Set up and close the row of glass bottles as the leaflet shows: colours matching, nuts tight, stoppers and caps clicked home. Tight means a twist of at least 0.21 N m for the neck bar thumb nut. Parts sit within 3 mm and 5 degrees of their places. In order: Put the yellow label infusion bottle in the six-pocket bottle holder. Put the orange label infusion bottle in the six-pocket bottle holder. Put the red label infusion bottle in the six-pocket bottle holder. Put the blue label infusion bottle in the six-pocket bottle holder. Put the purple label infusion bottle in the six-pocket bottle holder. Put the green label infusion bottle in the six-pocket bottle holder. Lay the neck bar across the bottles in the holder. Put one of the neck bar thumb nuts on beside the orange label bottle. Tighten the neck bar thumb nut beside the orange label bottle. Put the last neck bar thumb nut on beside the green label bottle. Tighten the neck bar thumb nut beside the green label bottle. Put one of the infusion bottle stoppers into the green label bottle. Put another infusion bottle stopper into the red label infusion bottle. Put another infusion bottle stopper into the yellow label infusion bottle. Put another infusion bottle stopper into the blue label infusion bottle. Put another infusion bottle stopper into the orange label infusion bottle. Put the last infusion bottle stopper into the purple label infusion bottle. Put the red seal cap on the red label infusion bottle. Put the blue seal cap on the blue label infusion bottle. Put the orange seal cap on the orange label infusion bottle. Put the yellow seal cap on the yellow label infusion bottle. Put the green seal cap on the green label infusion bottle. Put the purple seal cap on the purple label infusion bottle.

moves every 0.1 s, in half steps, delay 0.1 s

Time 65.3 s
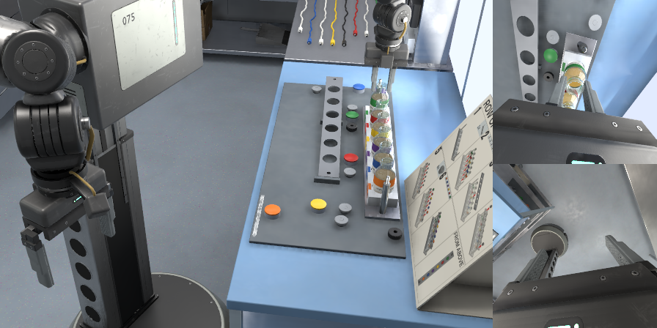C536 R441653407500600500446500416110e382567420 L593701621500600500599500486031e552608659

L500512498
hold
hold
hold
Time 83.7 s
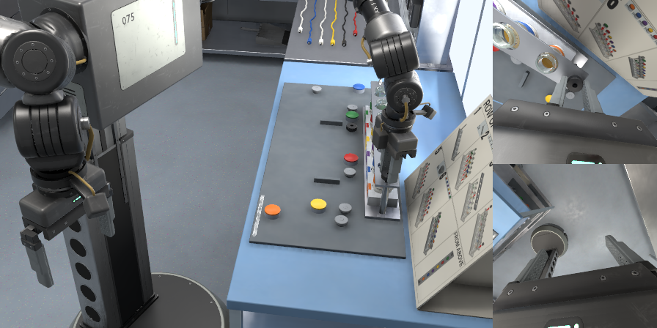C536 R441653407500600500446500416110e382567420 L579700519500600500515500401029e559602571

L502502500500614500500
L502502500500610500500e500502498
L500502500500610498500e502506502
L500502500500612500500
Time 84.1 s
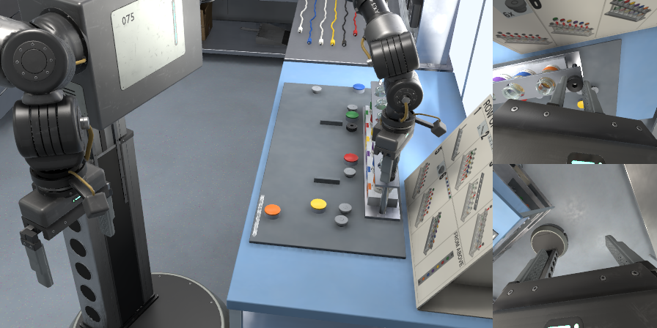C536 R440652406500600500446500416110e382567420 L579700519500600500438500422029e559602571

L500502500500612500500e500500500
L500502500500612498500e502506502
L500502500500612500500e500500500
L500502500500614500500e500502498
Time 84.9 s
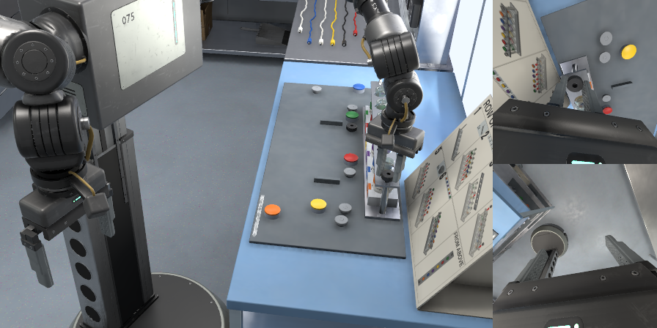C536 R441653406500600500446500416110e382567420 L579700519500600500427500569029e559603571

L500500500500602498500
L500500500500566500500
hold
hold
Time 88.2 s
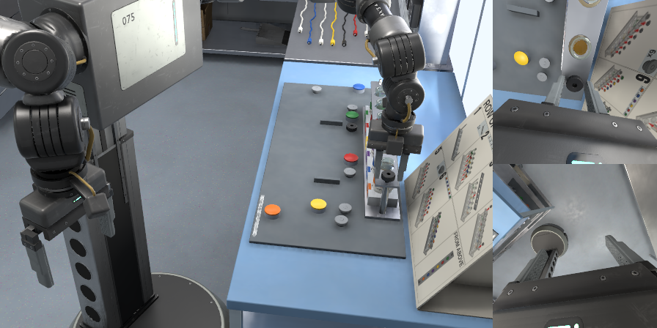C536 R441653406500600500446500416110e382567420 L579700519500600500599500489039e561610574

L500500500500388500500e500498500
L500500500500388500500e500498500
L500498500500386500500e500502500
L498498500500386500500
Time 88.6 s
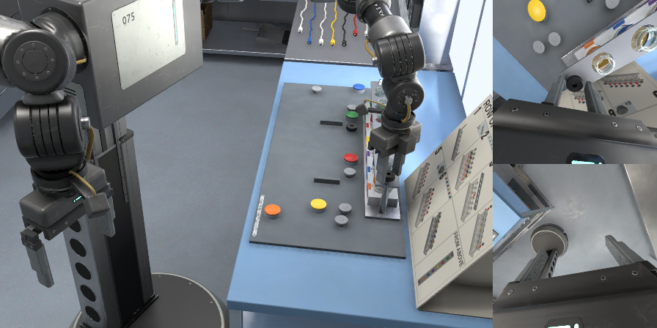C536 R441653407500600500446500416110e382567420 L579700519500600500582500558039e561610574

L500500500500394500500
L500500502500434500500
hold
hold
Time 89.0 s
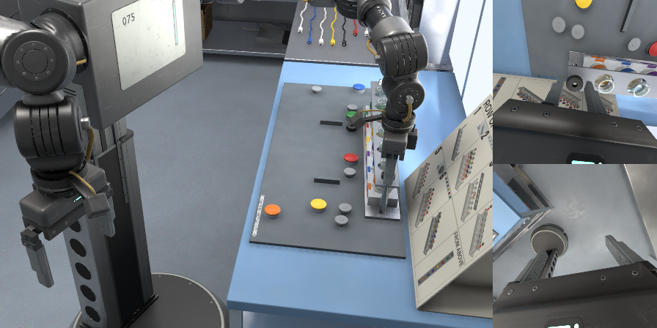C536 R441653407500600500446500416110e382567420 L579700519500600500523500597039e561613574

hold
L500500500500500500481
hold
L500502500
hold
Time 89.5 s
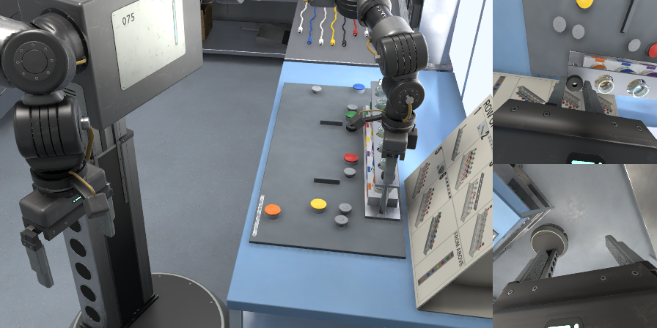C536 R441653406500600500446500416110e382567420 L579700519500600500523500597029e561613574

hold
hold
L498500500500526500500
L498500500500570500500e498482496
L500500500500602500500
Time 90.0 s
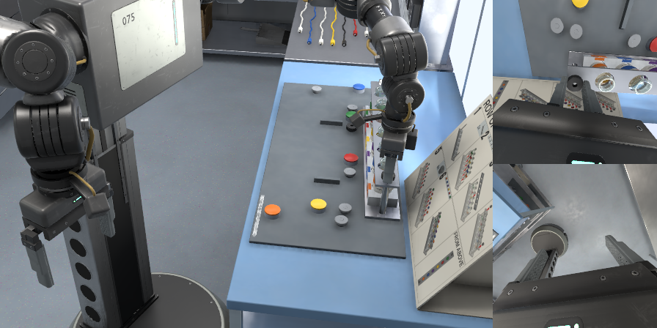C536 R441653406500600500446500416110e382567420 L579700519500600500536500593028e561613574

L500502500500610500500
L500502500500612500500e496474496
L500502500500614500500
L500502502500612500500
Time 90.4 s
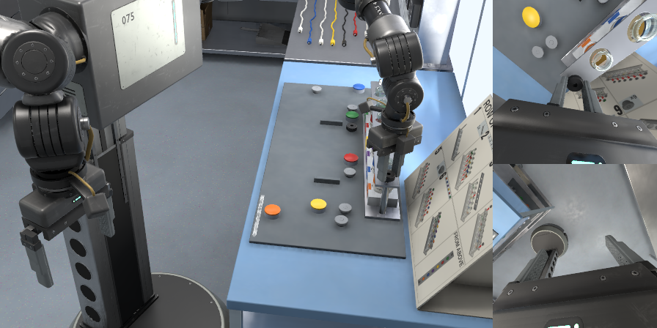C536 R441653407500600500446500416110e382567420 L579700519500600500593500538028e560608573

L500502502500614500500
L500502502502612500500
L500502502502612500500e495488494
L500502502500612500500e500500500
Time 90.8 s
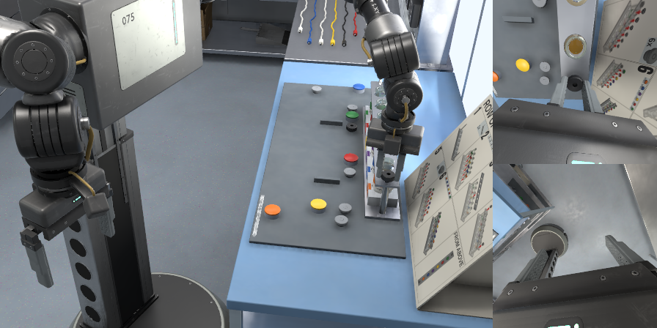C536 R441653406500600500446500416110e382567420 L579700519500600500594500466028e559603572

L500502502500612500500e500500500
L502502502500612500500e500500500
L502502502500614500500e500500500
L502502500500614498500e500500500
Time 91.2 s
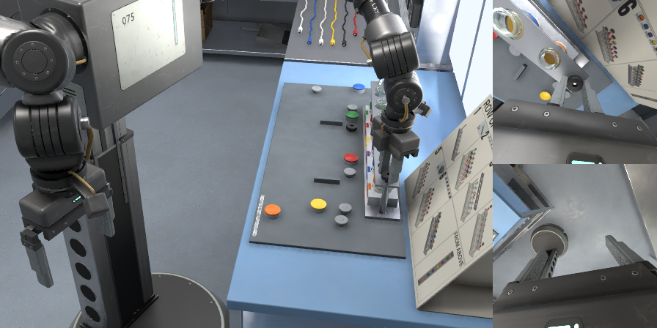C536 R441653406500600500446500416110e382567420 L578700519500600500539500408028e559603571

L502502500500612498500e500500500
L502502500500612500500e500502498
L502502500500614500500e502506504
L502502500500612500500
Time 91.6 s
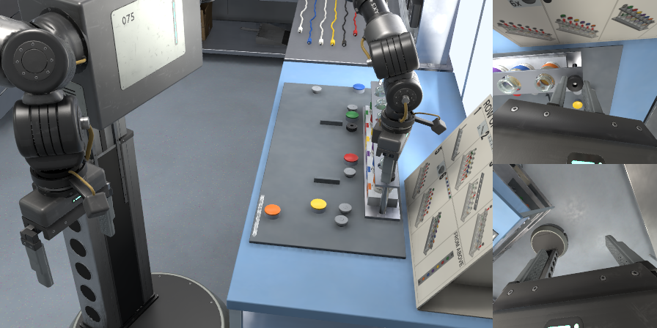C536 R441652407500600500446500416110e382567420 L578700519500600500448500415028e559602571

L502502500500612500500e500500500
L502502500500614500500e502506504
L502502500500614500500e502506504
L500502500500612500500
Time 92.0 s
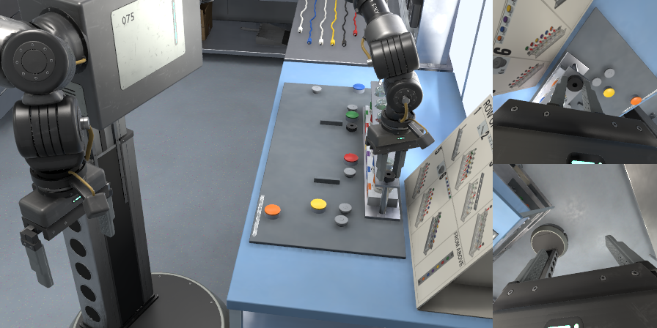C536 R441653406500600500446500416110e382567420 L579700519500600500402500481028e559603571

L500502500500612500500e500500500
L500502500500614500500e502506504
L500502500500614500500
L500502500500612500500
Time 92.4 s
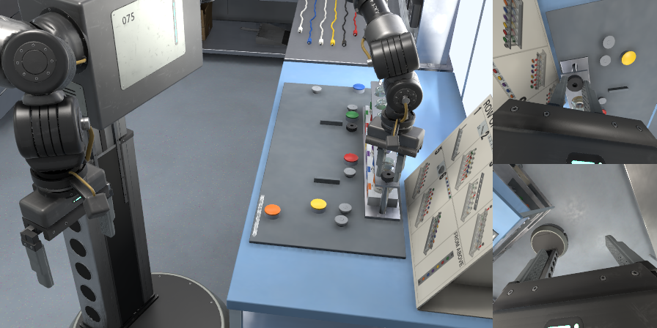C536 R441653406500600500446500416110e382567420 L579700519500600500420500560028e559603571

L500502500500612500500
L500502500500588500500
L500502500500542500500
hold
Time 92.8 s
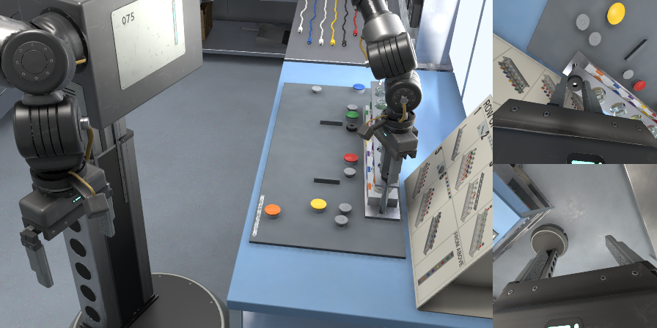C536 R441653406500600500446500416110e382567420 L579700519500600500477500597028e557599569

hold
L500502500500500500515
L500502500500500500511
hold
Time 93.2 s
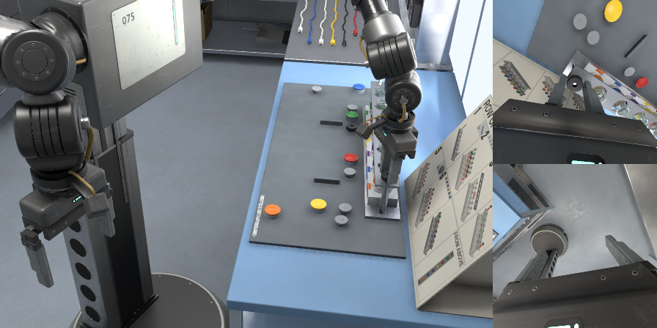C536 R441653407500600500446500416110e382567420 L579701519500600500479500598039e557598569

hold
hold
hold
L500498500500492500500
L500500500500454500500
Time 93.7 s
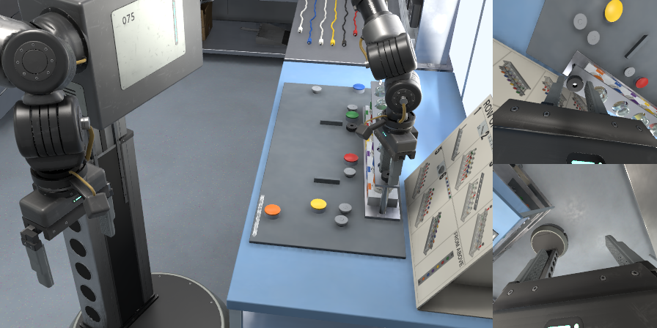C536 R441653407500600500446500416110e382567420 L579701519500600500479500598039e557598569

L500500500500412500500
L500500500500390500500
L500500500500388500500
L498500502500388500500
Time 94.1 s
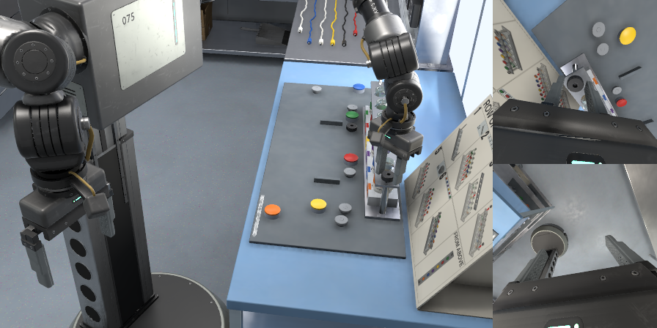C536 R441653406500600500446500416110e382567420 L579700519500600500432500573039e559602571

L500500502500388500500
L500500500500386500500
L500500500500386500500
L500500500500386500500
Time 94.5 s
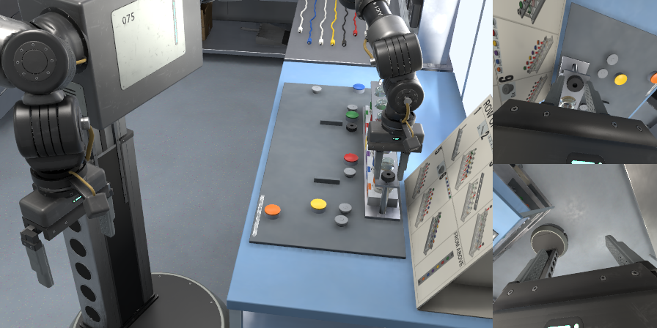C536 R441653406500600500446500416110e382567420 L579700519500600500400500509039e560608573

L500500500500388500500e502510504
L500500500500388500500e500494502
L498500500500390500500
L500500500500386500500e500500500
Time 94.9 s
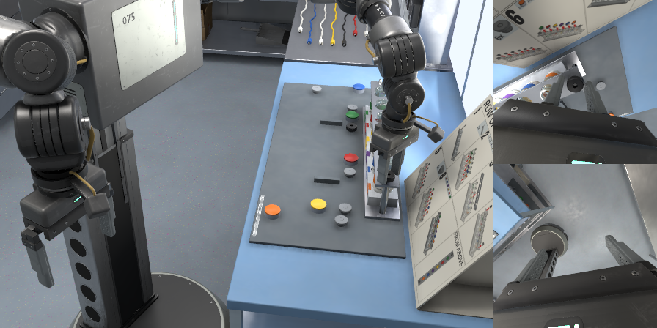C536 R441653407500600500446500416110e382567420 L579701519500600500433499425039e561610574

L500500500500386500500e500496500
L500500500500388500500e500498500
L500500502500386500500e500500500
L500498502500386500500e500502500
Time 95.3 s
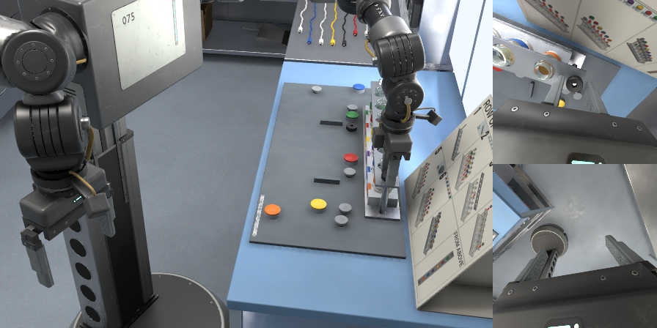C536 R441653407500600500446500416110e382567420 L579701519500600499511499401039e561610574

L498500500500386500500e500500500
L500500500500388500500e497500494
L500498500500388502500e497500494
L500500500500386502500e500496500
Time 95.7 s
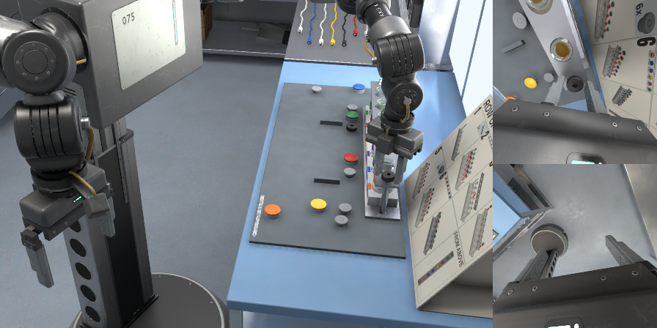C536 R441653407500600500446500416110e382567420 L579700519500600500581499441039e561610574

L500502500500388500500e500500500
L500500500500386500500e500500500
L500498502500388500500e500500500
L500498502500386500500e500504500
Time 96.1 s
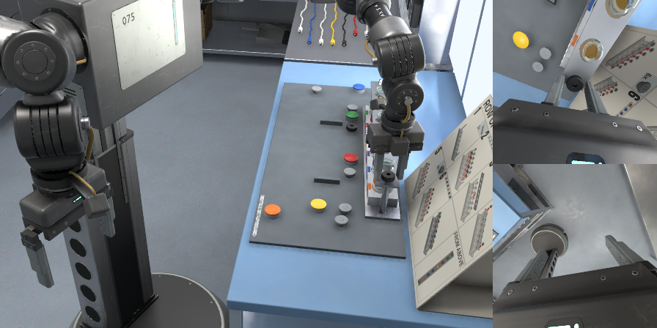C536 R441653406500600500446500416110e382567420 L579701519500600500600500510039e561610574

L500500500500388500500e500502500
L500500500500386500500e500504500
L498500500500396500500
L500500500498432500500
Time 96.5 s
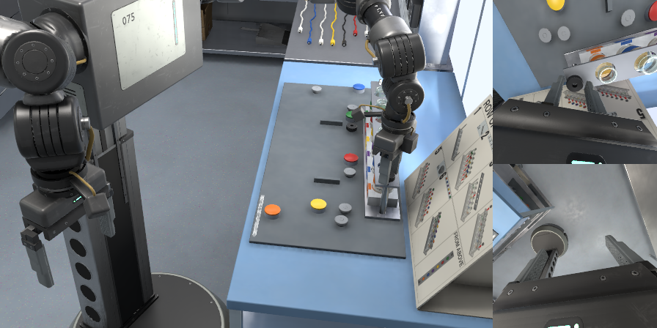C536 R441653407500600500446500416110e382567420 L579700519500600500560500580039e561611574

hold
L500500502500496500500
L498500500
hold
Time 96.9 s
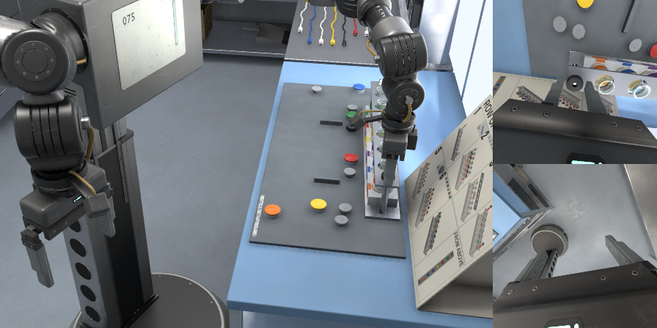C536 R441653407500600500446500416110e382567420 L579700519500600500523500597039e561613575

hold
hold
L500500502500500500481
hold
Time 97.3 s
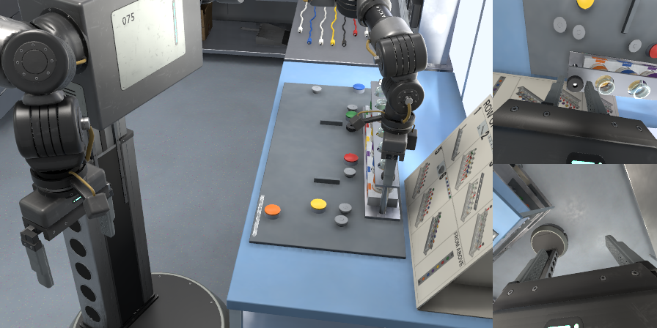C536 R441653406500600500446500416110e382567420 L579700519500600500523500597039e561613574

hold
hold
hold
hold
L500500500500526500500
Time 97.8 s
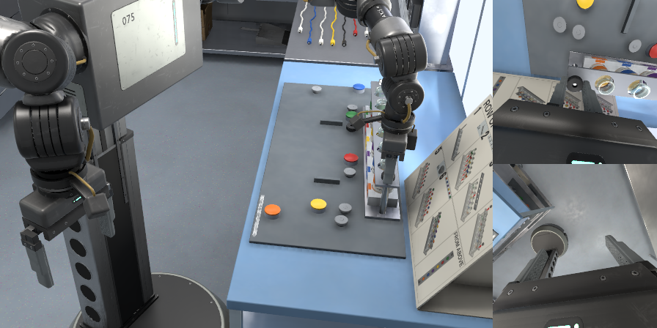C536 R441653406500600500446500416110e382567420 L579700519500600500523500597029e561613574

L500500500500570500500e498482496
L500500500500602500500
L500500500500610500500
L500500500500612500500e493470491
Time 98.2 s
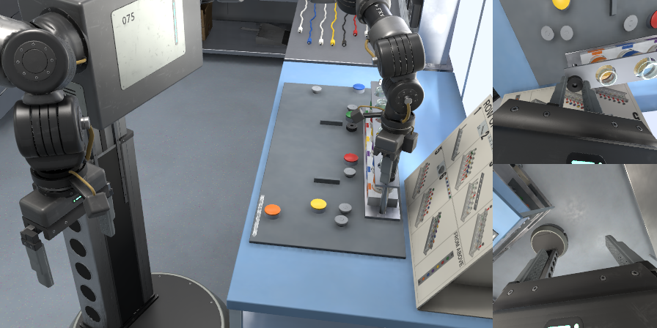C536 R441653407500600500446500416110e382567420 L579701519500600500562500578029e561610574

L500500500500614500500
L500500500500614500500
L500500500500612500500
L500500500500612500500e498492496
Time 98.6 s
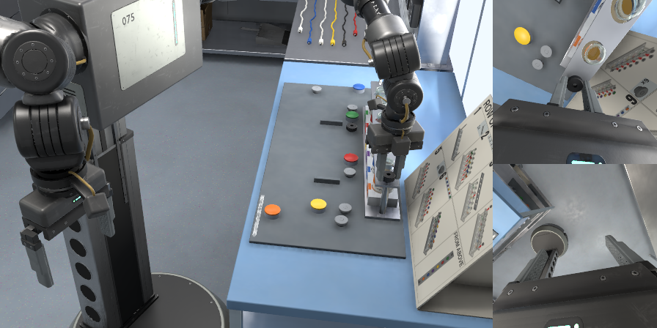C536 R441653407500600500446500416110e382567420 L579701519500600500600500506029e559604572

L500500500500612500500e500500500
L500500500500614500500e500500500
L500500500500614498500e500498500
L500500500500614500500e500498502
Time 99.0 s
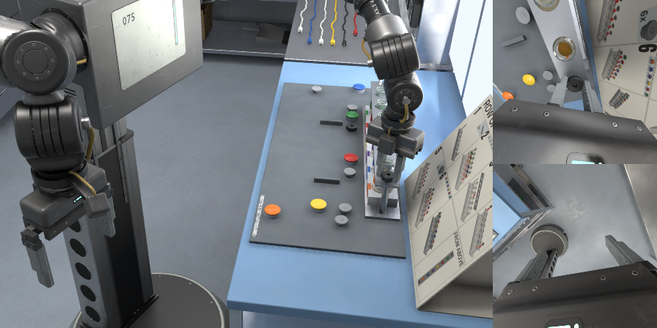C536 R441653407500600500446500416110e382567420 L579701519500600500572500431029e559603571

L500500500500614500500e500500500
L500500500500612500500e500500502
L500500500500614500500e500500500
L500500500500612500500e500498502
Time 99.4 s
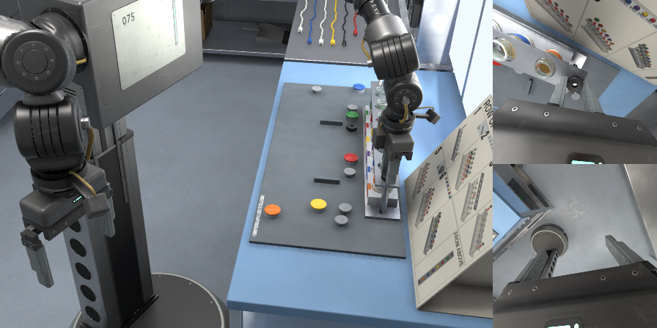C536 R441653407500600500446500416110e382567420 L579701519500600500497500400029e559603571

L500500500500614500500e500498502
L500500500500614500500e500500500
L500500500500612500500e502506504
L500500500500612500500
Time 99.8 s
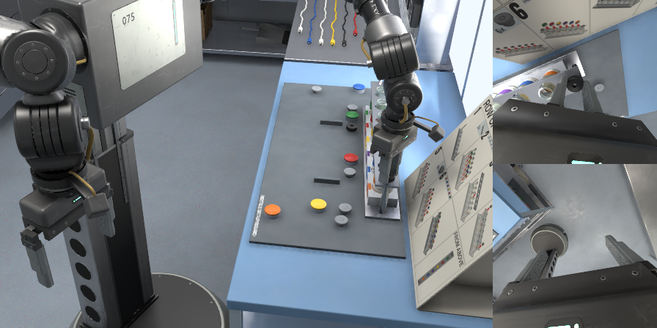C536 R441653406500600500446500416110e382567420 L579701519500600500424500435029e559603571

L500500500500614500500e500500500
L500500500500614500500e502506504
L500500500500612500500
L500500500500612500500e498494498
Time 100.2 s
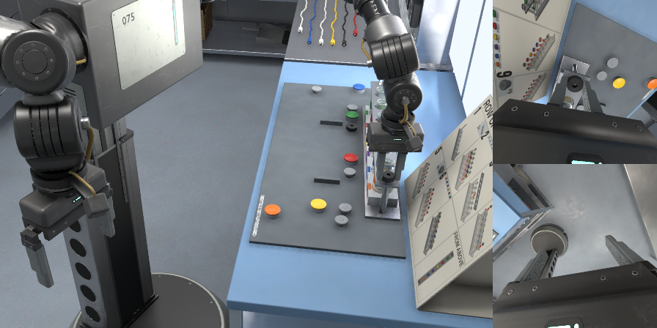C536 R441653406500600500446500416110e382567420 L579701519500600500401500512029e559603572

L500500500500614500500e500500502
L500500500500614500500
L500500500500612500500e495486494
L500500500500588500500
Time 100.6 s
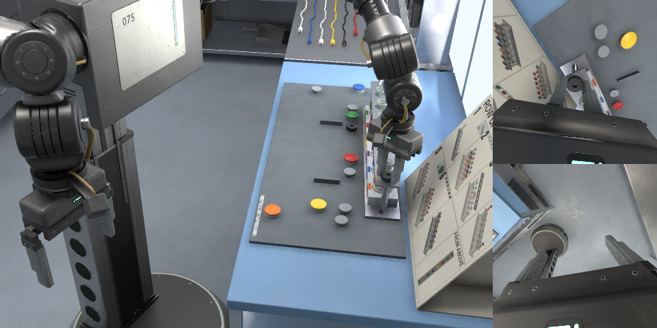C536 R441653406500600500446500416110e382567420 L579701519500600500442500582029e559602571

L500500500500544500500
hold
hold
L500500500500500500514
